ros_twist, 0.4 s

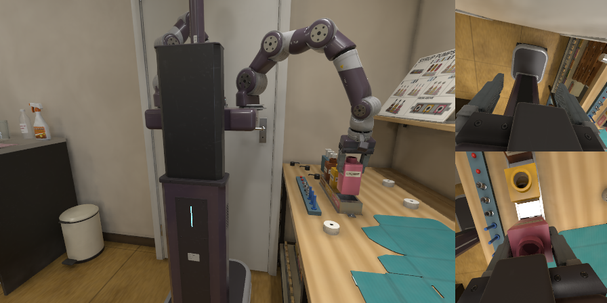R -64 -562 155, 26 0 -97, 0 -100 0, 62. L 293 19 300, 0 0 -100, 0 -100 0, 94. Base. Camera -862 -266 394, 96 19 -23, 19 -98 -1

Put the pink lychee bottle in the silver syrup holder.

right_twist: {linear: {x: -0.001, y: 0.000, z: -0.030}, angular: {x: 0.00, y: 0.00, z: 0.00}}
right_gripper: {position: 0.040}
left_twist: {linear: {x: 0.000, y: 0.000, z: 0.000}, angular: {x: 0.00, y: 0.00, z: 0.00}}
left_gripper: {position: 0.094}
cmd_vel: {linear: {x: 0.000, y: 0.000}, angular: {z: 0.000}}
